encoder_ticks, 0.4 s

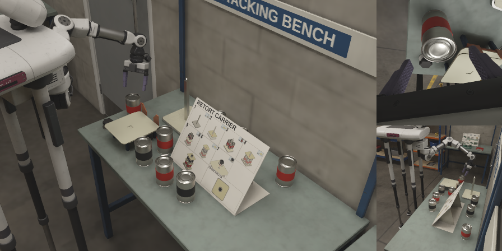R joints -52 113 115 91 49 81 -42, 710 85 957, -34 -14 -93, 32 -95 2, 95. Torso joints 687. Base. Camera -450 -1278 2040, 60 53 -60, 66 -75 0
1455,3329,3353,3078,2607,2975,1567,95,687,0,0,2048

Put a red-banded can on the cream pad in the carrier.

1431,3309,3325,3124,2675,2953,1518,95,687,0,0,2048
